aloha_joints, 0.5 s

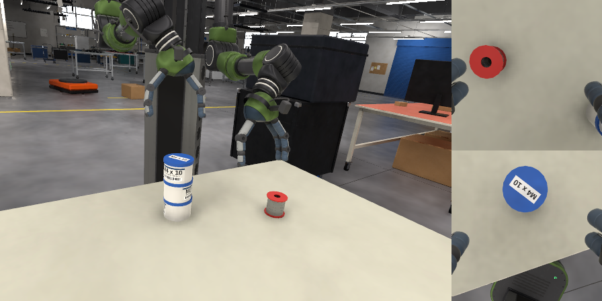R joints -41 20 84 36 -79 96, 491 211 1030, 28 16 -95, 49 -87 0, 108, tips 0 -63 146, 12 62 147, -12 62 147. L joints 36 -1 97 39 -79 88, 483 429 944, 21 18 -96, 66 -75 0, 108, tips 0 63 145, 12 -62 147, -12 -62 147. Torso joints 795. Camera 1125 421 1163, -94 -12 -32, -16 98 10
[0.622, -0.010, 1.686, 0.687, -1.375, 1.532, 0.85, 0.000, 0.063, 0.145, 0.012, -0.062, 0.147, -0.012, -0.062, 0.147, -0.721, 0.352, 1.458, 0.626, -1.374, 1.674, 0.85, 0.000, -0.063, 0.146, 0.012, 0.062, 0.147, -0.012, 0.062, 0.147, 0.795]

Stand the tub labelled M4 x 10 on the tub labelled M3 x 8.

done
